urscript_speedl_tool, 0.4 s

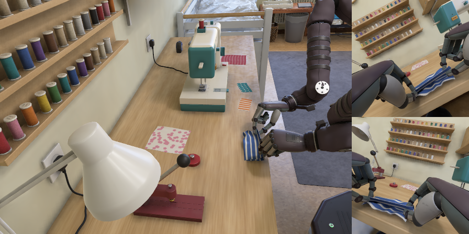R 252 644 847, -56 74 -37, -83 -54 16, 0, tips 14 33 140, 15 46 141, 7 36 68, -9 34 61, -23 34 54. L 244 643 728, -48 82 30, 83 54 -15, 0, tips 14 -35 139, 15 -47 141, 7 -36 68, -9 -35 61, -22 -34 54. Camera 674, -5 55 84, 100 8 0

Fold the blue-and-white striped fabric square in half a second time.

speedl(in_tool([0.000, -0.023, -0.020, 0.00, 0.00, 0.00]), a=5) # right
rq_move(228) # right
set_thumb([0.000, -0.018, 0.000]) # right
set_index([0.000, 0.024, -0.001]) # right
set_middle([-0.002, 0.001, 0.010]) # right
set_ring([0.000, -0.001, 0.012]) # right
set_little([0.001, -0.004, 0.013]) # right
speedl(in_tool([-0.006, 0.023, -0.019, 0.00, 0.00, 0.00]), a=5) # left
rq_move(230) # left
set_thumb([0.000, 0.021, 0.002]) # left
set_index([-0.002, -0.026, 0.001]) # left
set_middle([-0.002, 0.001, 0.013]) # left
set_ring([0.000, 0.006, 0.015]) # left
set_little([0.001, 0.003, 0.011]) # left
